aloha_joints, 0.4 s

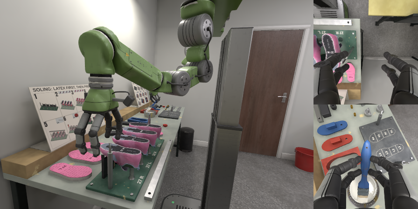R joints 39 28 33 28 1 -99 -167, 459 -657 961, -20 -46 -87, -94 34 4, 17, tips 19 -16 146, 18 17 146, -18 12 146, -18 -18 146. L joints 58 -19 78 54 61 -149 -87, 298 538 1035, 0 0 -100, 0 100 0, 84, tips 18 50 146, 18 -50 146, -18 -51 146, -18 50 146. Torso joints 830. Base. Camera 64 866 1219, 24 -95 -18, -97 -25 5
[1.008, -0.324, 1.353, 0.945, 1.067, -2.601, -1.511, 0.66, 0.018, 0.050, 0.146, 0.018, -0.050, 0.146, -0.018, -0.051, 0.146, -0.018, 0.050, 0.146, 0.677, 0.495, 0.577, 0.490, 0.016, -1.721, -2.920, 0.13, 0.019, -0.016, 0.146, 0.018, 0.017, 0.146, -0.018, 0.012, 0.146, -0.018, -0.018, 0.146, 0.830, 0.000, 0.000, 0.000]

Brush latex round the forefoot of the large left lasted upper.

[1.009, -0.323, 1.352, 0.945, 1.067, -2.601, -1.512, 0.66, 0.018, 0.050, 0.146, 0.018, -0.051, 0.146, -0.018, -0.050, 0.146, -0.018, 0.051, 0.146, 0.651, 0.357, 0.773, 0.575, 0.102, -1.901, -2.899, 0.02, 0.018, 0.013, 0.130, 0.018, -0.022, 0.122, -0.018, -0.025, 0.123, -0.018, 0.018, 0.126, 0.830, 0.000, 0.000, 0.000]
